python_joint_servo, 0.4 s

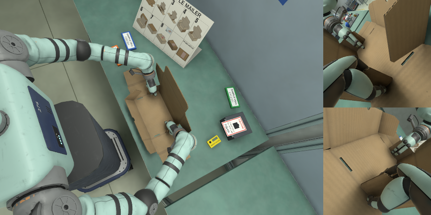R joints 36 27 -39 67 98 -73 -53, 472 -113 14, 10 2 -99, -1 100 2, 22, tips 13 27 102, 15 80 106, 3 43 105. L joints 37 26 -39 66 97 -74 -52, 474 113 15, 10 0 -100, 2 100 0, 0, tips 11 -31 104, 15 -41 105, 3 -43 105. Torso joints 391. Base. Camera 231 -233 971, 25 24 -94, 89 -44 12
right.servo_j([0.637, 0.463, -0.684, 1.163, 1.706, -1.276, -0.925])
right.gripper.move(0.022)
right.move_thumb(0.013, 0.027, 0.102)
right.move_index(0.015, 0.080, 0.106)
right.move_middle(0.003, 0.043, 0.105)
left.servo_j([0.648, 0.456, -0.683, 1.155, 1.693, -1.299, -0.910])
left.gripper.move(0.000)
left.move_thumb(0.011, -0.031, 0.104)
left.move_index(0.015, -0.041, 0.105)
left.move_middle(0.003, -0.043, 0.105)
torso.move(0.391)
base.move(0.000, 0.000, 0.000)

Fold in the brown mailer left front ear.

right.servo_j([0.636, 0.471, -0.691, 1.178, 1.684, -1.271, -0.886])
right.gripper.move(0.024)
right.move_thumb(0.013, 0.026, 0.103)
right.move_middle(0.003, 0.044, 0.105)
left.servo_j([0.649, 0.432, -0.681, 1.100, 1.695, -1.287, -0.954])
left.move_thumb(0.015, -0.047, 0.098)
left.move_index(0.016, -0.031, 0.101)
left.move_middle(0.003, -0.039, 0.103)
torso.move(0.389)
